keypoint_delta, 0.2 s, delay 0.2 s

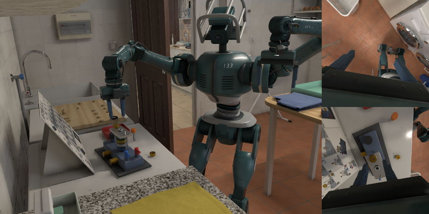R -198 371 1092, 0 100 -1, 91 0 41, 40. L 417 254 1023, 0 100 0, -85 0 53, 110. Base. Camera 1411, -1 30 95, 100 5 0

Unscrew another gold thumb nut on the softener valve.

R492518501495500514504499484 L500500500 B500500500
